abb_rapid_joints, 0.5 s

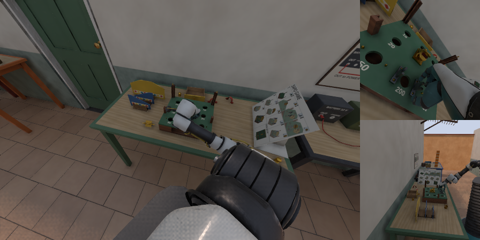R joints -4 42 117 4 -103 66, 352 -484 101, -17 -9 -98, 49 -87 0, 29, tips 15 16 125, 15 77 125, 7 44 74, -10 40 66, -21 40 59. Torso joints 326. Base. Head -46 46. Camera 70 -63 665, 45 -50 -74, -72 -70 3
MoveAbsJ [-3.7,42.4,117.1,3.8,-103.0,66.0], vmax, fine, tool0;
g_MoveTo 29.4;
Set_thumb [15.0,16.1,124.6];
Set_index [15.0,77.0,125.4];
Set_middle [6.6,44.0,74.0];
Set_ring [-10.2,40.0,65.7];
Set_little [-21.1,39.5,59.3];
Set_torso [326.1];
Set_base [0.0,0.0,0.0];
Set_head [-45.8,45.9];

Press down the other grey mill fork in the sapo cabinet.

MoveAbsJ [-3.0,41.8,116.4,3.3,-102.8,65.3], vmax, fine, tool0;
g_MoveTo 20.0;
Set_thumb [15.1,23.2,124.6];
Set_index [15.0,69.8,125.4];
Set_middle [6.7,43.7,73.6];
Set_ring [-10.3,39.9,65.6];
Set_little [-21.5,39.6,58.7];
Set_base [0.0,-0.1,0.0];
